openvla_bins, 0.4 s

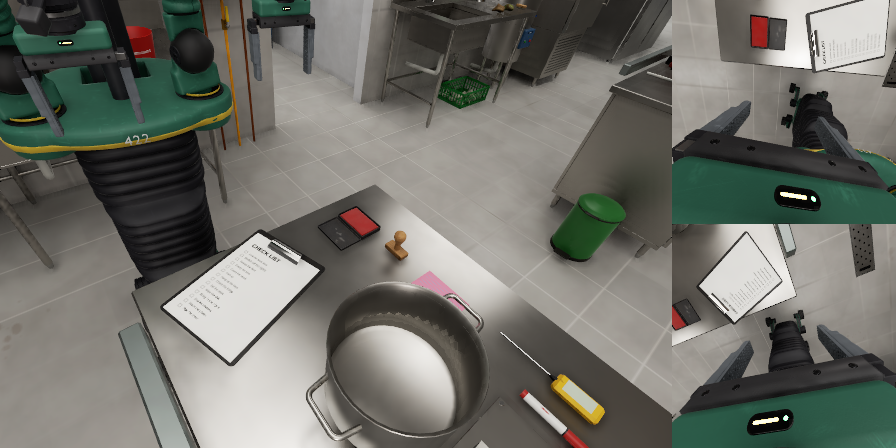R -399 -175 598, -7 72 69, -87 29 -40, 110. L -120 -351 810, -7 72 69, -87 29 -40, 110. Base. Camera 701, 7 -72 -69

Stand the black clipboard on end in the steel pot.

128 128 128 128 128 128 255 128 127 128 128 128 128 255 130 128 124
